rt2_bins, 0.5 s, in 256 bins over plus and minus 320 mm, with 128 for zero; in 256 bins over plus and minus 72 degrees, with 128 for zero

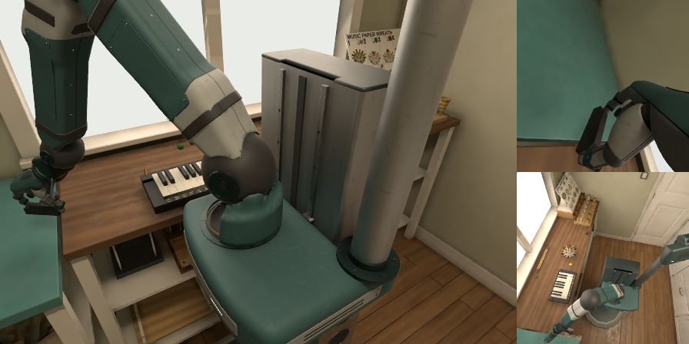R 396 -417 103, -3 -30 -95, 81 -56 15, 45, tips 15 6 124, 15 88 125, 6 45 63. Base. Camera 236 358 574, -43 -73 -54, -86 51 0

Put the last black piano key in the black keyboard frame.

0 81 122 128 128 129 106 175 128 128 128 128 128 128 128 128 128 128 128 128
